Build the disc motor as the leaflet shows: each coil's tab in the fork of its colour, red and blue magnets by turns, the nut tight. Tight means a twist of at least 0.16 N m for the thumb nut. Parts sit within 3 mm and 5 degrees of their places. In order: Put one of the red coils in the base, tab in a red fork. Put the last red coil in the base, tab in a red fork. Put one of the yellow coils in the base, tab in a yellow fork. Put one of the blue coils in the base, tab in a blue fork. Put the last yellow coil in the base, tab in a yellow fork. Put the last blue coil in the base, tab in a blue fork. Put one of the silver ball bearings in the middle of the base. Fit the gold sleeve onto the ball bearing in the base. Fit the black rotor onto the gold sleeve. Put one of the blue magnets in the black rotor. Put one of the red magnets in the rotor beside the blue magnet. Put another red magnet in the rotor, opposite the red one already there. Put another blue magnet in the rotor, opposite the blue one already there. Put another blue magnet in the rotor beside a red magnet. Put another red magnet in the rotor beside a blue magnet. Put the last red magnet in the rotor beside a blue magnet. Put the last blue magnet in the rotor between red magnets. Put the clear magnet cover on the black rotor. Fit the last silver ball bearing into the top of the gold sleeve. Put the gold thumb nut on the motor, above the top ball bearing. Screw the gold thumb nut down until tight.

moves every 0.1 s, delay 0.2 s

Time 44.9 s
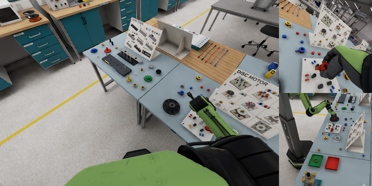C556 R602662320507600500598493520025t516525624i524564625m507566625r490543555e600611244 E490556

R499515501500497503500
R499513500500497502500
R499512499500498502500
R499510499
R500508500500499501500
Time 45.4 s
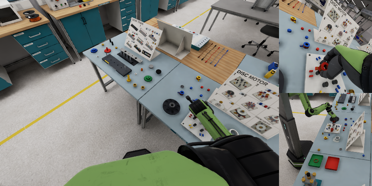C556 R601671321502600500597498525025t516525624i524564625m507566625r490543555e598612243 E490556

R500507500500499501500
R499505500500499501500
R499504500
R500503500
hold
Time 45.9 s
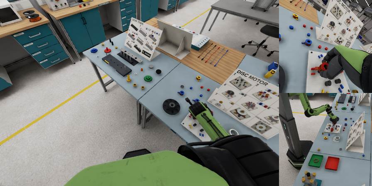C556 R601675321500600499596500527025t516525624i524564625m507566625r490543555e597613242 E490556

hold
hold
R499502500
R500508500t501522494i498489497e501508499
R500515500e501516499
R500519500500500500500e501519499
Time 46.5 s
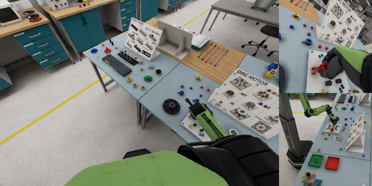C556 R601676321499600499596501527025t516525624i524564625m507566625r490543555e597615242 E490556

R500515500e500515499
R500507500e500508499
R500503499
hold
hold
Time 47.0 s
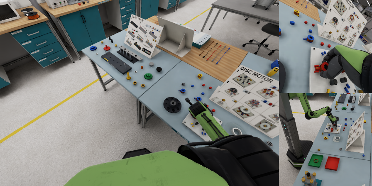C556 R601674321500600500596500527025t515525624i524564625m507566625r490543555e597613243 E490556

hold
Rt501513497i499494498m500494498
Rt500501500i500499500m500499500
Rt500499500i500501500m500501500
Rt500497500i500502500m500502500
Rt500497500i500504500m500504500
Rt500494500i500510500m500508501r500499502
Rt500492500i499512500m500514501r500499505
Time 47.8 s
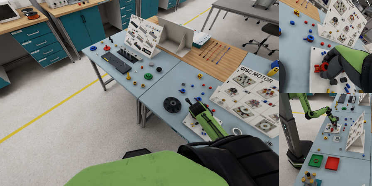C556 R601675321500600500596500527030t515521625i524566626m506567625r490543555e597613242 E490556

Rt500495500m500515501r500499505
Rt500498500m500516501r500499505
Rt500501500i500501500m500516501r500499505
Rm501516501r500499505
Rm501517501
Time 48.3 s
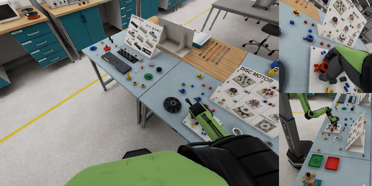C556 R601675320500600500596500527045t515515625i523578626m506572624r490542561e597613242 E490556

Rm501517501r500499502
Rm502517501
Rm502517501
Rm503517501
Rm503517501
R501502504m503517501
R501497504m504517501e499495501
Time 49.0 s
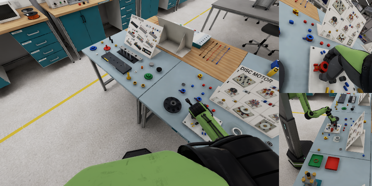C556 R601675320500600500596500526046t515516625i524578626m505576625r490540566e598613242 E490556

R501489504m504517501e500487501
R501480504e501480501
R500476503m504508500e501477500
R500473502m502500500e502476500
R500474500m498488500e502476500
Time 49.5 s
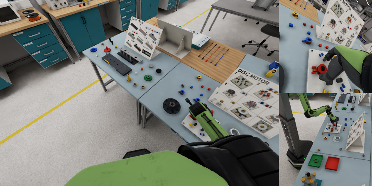C556 R601675321500600500596500527054t515516625i524578626m509593626r490540566e597613242 E490556

R500476499m497486500e501477499
R500477500e500478500
R500478500e500478500
R500478500e500478500
R500478500e500478499
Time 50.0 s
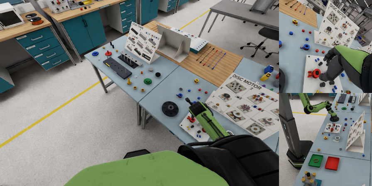C556 R601674321500600500596500527048t515516625i524578626m507579626r490540566e597613242 E490556

R500481500e499479499
R500488500e499484499
R500495500
hold
hold
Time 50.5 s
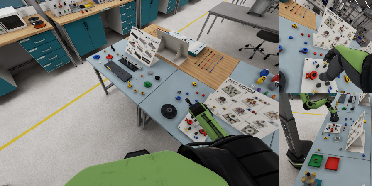C556 R601676321499600500596501527047t515516625i524578626m507579626r490540566e597614242 E490556

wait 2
Rt500499500i500502500m500498499
Rt500492501i498509501m499486493
Rt500482501i495517501m498471476
Rt500477499i494522499m499471462
Rt500480497i494518497m502481460
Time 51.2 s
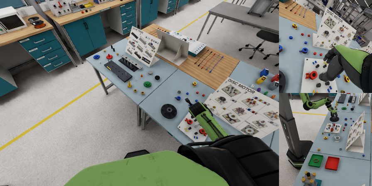C556 R601675321500600500596500527048t515514625i523581626m506575624r490540566e597613242 E490556

Ri496510497m502494476
Rm500497490
Rm500499494
hold
Rm500500497
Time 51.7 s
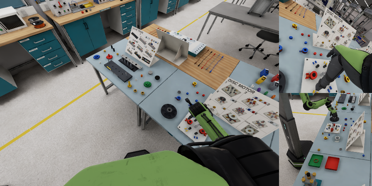C556 R601675321500600500596500527071t515488623i516605624m506544578r490540566e597613242 E490556

hold
hold
B500500497
B500500487
B500500475
R501500499 B500500473
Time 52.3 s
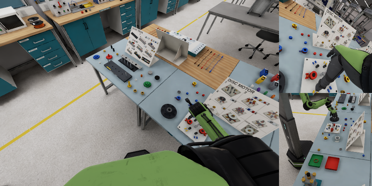C556 R601675321500600500596500527071t515488623i515605624m506544574r490540566e597613242 E490556

B500500484
hold
R498499501
hold
hold
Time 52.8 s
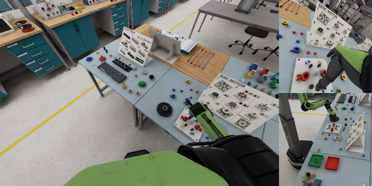C556 R601675321500600500596500527071t515488623i515605624m506544574r490540566e597613242 E490556

hold
hold
hold
hold
hold
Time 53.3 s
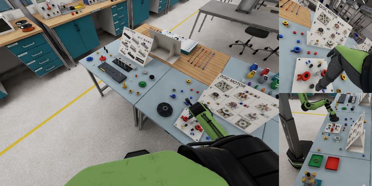C556 R601675321500600500596500527071t515488623i515605624m506544574r490540566e597613242 E490556

hold
hold
hold
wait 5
R502500497t500506502i499494502
R506501492500501499500t500516502i499483502
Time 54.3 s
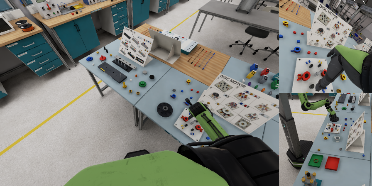C556 R601675321500600500596500527071t515488623i515605624m506544574r490540566e597613242 E490556

R511501485501502498500t500516501i500483501
R515502479501502497500
R520503472501501497500t500509499i500492499
R524504467502499497500
R526504465502497497500t500506500
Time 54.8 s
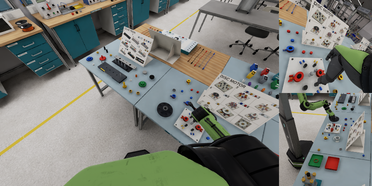C556 R608676311504600501597496525044t515506624i515586625m506544574r490540566e603607235 E490556

R527503464502496498500t501511500i501490500m500500498r500501498
R526503464502496500500t500502500i500497500m500500499r500501500
R525504465501497501500t500499500i500501500m500500501
R525507466499500502500i500505500m500500501r500500501
R525510468499503502500
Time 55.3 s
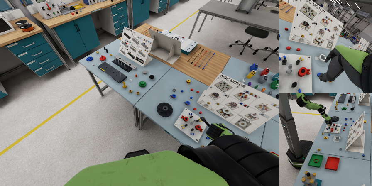C556 R621678294506600505595493530031t515515624i515578625m506544573r490541565e615589229 E490556

R523515471499505501500r500499500
R521520475499507501500
R517522480499507501500
R513522485499506501500
R509521489499505500500
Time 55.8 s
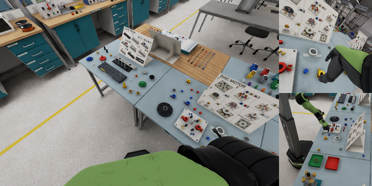C556 R634687278503600503598497522036t515511624i515582625m506544574r490540566e618582224 E490556

R507519493499504500500
R505515496499503500500
R503510497500502500500
R501506498500502500500
R501504498
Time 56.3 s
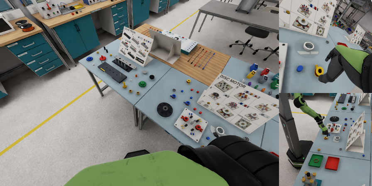C556 R638696274502600501599498515036t515511624i515582625m506544574r490540566e612592221 E490556

R500502499
R500500500500500500500
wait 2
R499502500
R499504500500501500500
R500506500500502500500
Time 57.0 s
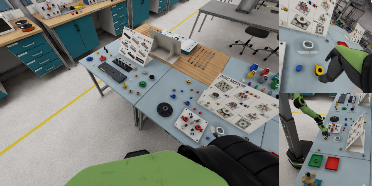C556 R638698274502600501599498514036t515511624i515582625m506544574r490540566e611593221 E490556

R500508501500502500500
R500510501500502501500
R500510500500502501500
R500509500499502500500
R500509501
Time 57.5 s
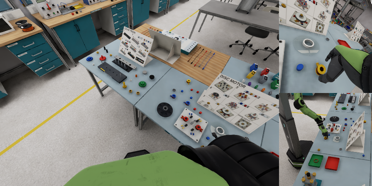C556 R638701274501600501599499511036t515511624i515582625m506544574r490540566e608597221 E490556

R500507501500501500500
R499505500500501500500
R499504500
R500504500500501500500
R501503500
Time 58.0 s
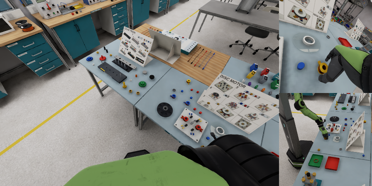C556 R638706274500600500600500508036t515511624i515582625m506544574r490540566e604602223 E490556

R500502500500500500500
hold
hold
hold
Rt500505500i500495500
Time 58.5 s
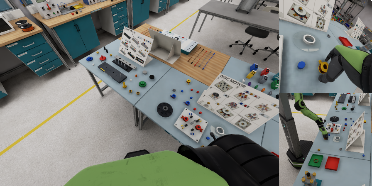C556 R638707274500600500600500508036t515511624i515582625m506544574r490540566e604603223 E490556

hold
Rt500505500i500495500
Rt500504500i500495500
Rt500504500
R500500500i500496500
Rt500504500i500496500
Rt500504500i500496500
Rt500504500i500496500
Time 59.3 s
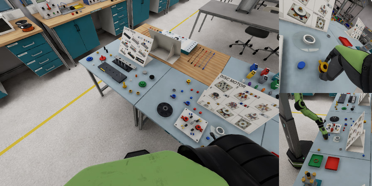C556 R638707274500600500600500508024t515520624i515573625m506544574r490540566e604603223 E490556

Rt500504500i500496500
Rt500504500i500496500
Rt500499500i500496500
Rt500504499i500496499
Rt501512497i501489497m500500497r500501498
Rt501521494i502482494r500500497
Rt502522494i503481494m500500497
Ri503480494m500500497r500500497
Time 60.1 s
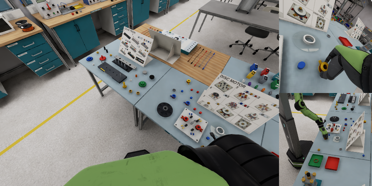C556 R638707274500600500600500508016t515524624i515567625m506544573r490540565e604603223 E490556

R500497500m500500497r500500497
R499493500500499500500m500500497
R500486500501497499500m500500497r500500497
R501477500501496498500
R498471504501496498500m500500497r500501497
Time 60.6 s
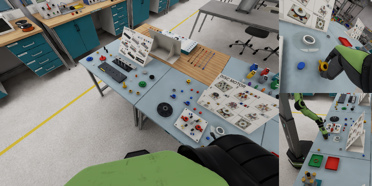C556 R638705274500600500600500509015t515525624i516567625m506544568r490540560e606600222 E490556

R492468512502498497500
R487475522503503496500m500500497r500501498
R484487532503509496500
R482496537502513496500
R481499537501515497500m500501499r500501499
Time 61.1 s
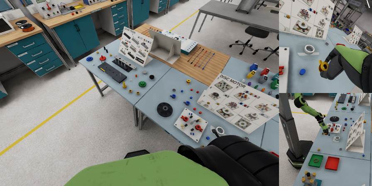C556 R635691281507600504599493509015t515525624i516567625m506544564r490541557e611594225 E490556

R482499536500517499500
R484498536500517500500
R486497536500516501500
R487497536500515501500
R488497533500514502500
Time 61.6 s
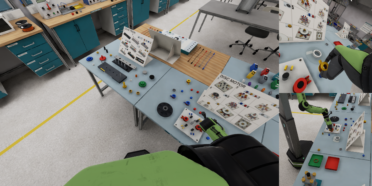C556 R626690301511599503597490479016t515525624i516567625m506545563r490542556e598612240 E490556

R488499528499512503500
R490501522499509503500
R492503518500507503500
R494505514500506503500
R495507511500506502500
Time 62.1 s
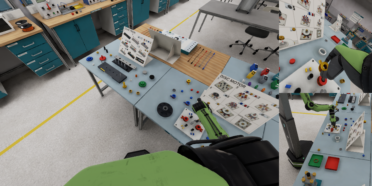C556 R620690316506600500591494458016t515525624i516567625m506545563r490542556e589618257 E490556

R496508509500505502500
R497508506501503502500
R498508504501502501500
R499507503500502501500
R499505502500502501500
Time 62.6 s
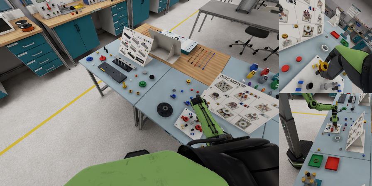C556 R618695321502600500587498450016t515525624i516567625m506545563r490542556e584619265 E490556

R499503501
R499501500
hold
hold
hold
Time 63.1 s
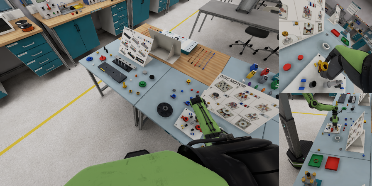C556 R617697322500600500586500449016t515525624i516567625m506545563r490542556e583619267 E490556

hold
R500502501
R500509500e500509501
R500515500e500517500
R500517500e500519500
R500513501e500514501
R500506500
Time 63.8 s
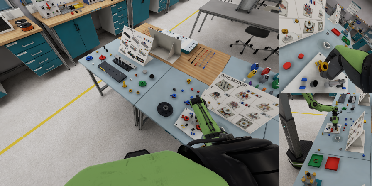C556 R617697322500600500586500449016t515525624i516567625m506545563r490542556e583619267 E490556

hold
hold
hold
Rt503520494i502482494r500501500
R500501500t502510498i501491498
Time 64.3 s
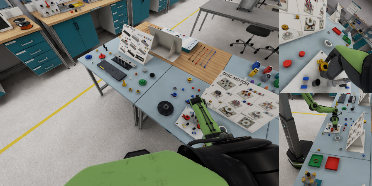C556 R617696322500600500586500449016t515525624i516567625m506545563r490542556e583619267 E490556

Rt500499500i501500500r500499500
Rt500498500i501502500r500499500
Rt499497500i500503500
Rt500497500i500504500
Rt500493500i500507500m500499503r500499503
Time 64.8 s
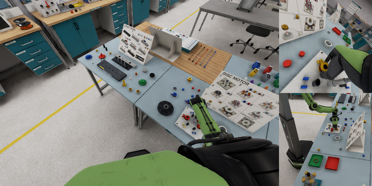C556 R617697322500600500586500449019t515522624i516569625m506545563r490542556e583619267 E490556

Rt500495500i499507500m500499506r500499505
Rr500499505
Rm500500506r500499506
Rm500500506r500499505
Rr500499504
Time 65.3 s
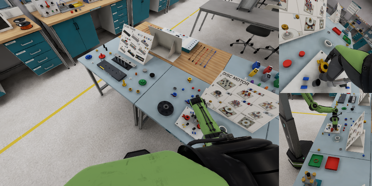C556 R617697322500600500586500449029t515516624i515577625m506544568r490541561e583619267 E490556

Rm500500503
Rr500500501
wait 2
R500497500
R500493500499499499500
R500486500499497499500
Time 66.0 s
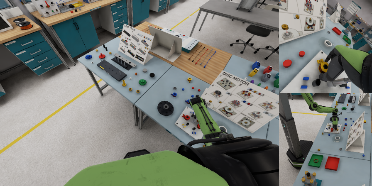C556 R617696322500600500586500449029t515516624i515577625m506544574r490540566e583619267 E490556

R500479500499495498500
R499471503499492498500
R496466508498490499500
R491471516498488501500
R486484523498486504500t500499500i500501500
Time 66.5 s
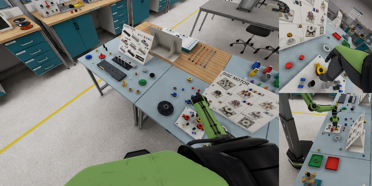C556 R617684324504600498591496459029t515516624i515577625m506544574r490540566e588618262 E490556

R485494527499484506500t500495500i500505500
R485499528499484507500
R485500528500484506500
R484500529501484506500
R484500529501484505500
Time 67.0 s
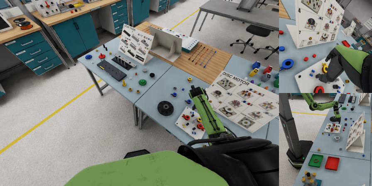C556 R609679337494600495599505487036t515512624i515581625m506544574r490540566e585618268 E490556

R483499529502484505500
R484500527502484504500
R485500525502483503500
R486500523502483502500
R486499521502483501500
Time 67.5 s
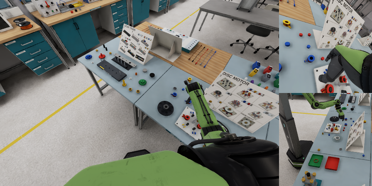C556 R600679352488599495598513518036t515511624i515582625m506544574r490540566e580618275 E490556

R487499520502483501500
R487500521502484500500
R487500521503484500500
R487499520503483499500
R487498520503483498500
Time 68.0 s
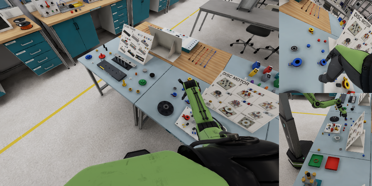C556 R593679363488599494587513548036t515511624i515582625m506544574r490540566e576618279 E490556

R487500519502484498500
R488502519502484498500
R488502519503483497500
R489504518504484497500
R489506517504485497500
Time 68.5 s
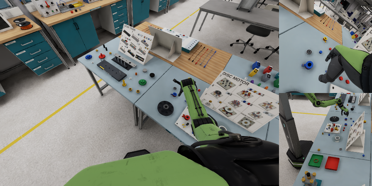C556 R586679374494600495568508573036t515511624i515582625m506544574r490540566e572618283 E490556

R490506514503487497500
R493506511502490497500
R495505508502493498500
R496504506501495499500
R498502504
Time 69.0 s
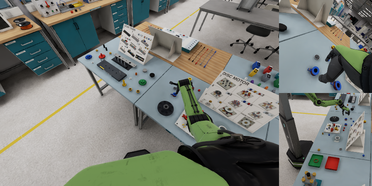C556 R582682381500600499550501586036t515511624i515582625m506544574r490540566e568617287 E490556

hold
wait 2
R499500500
R498500500500499500500
R498500501
hold
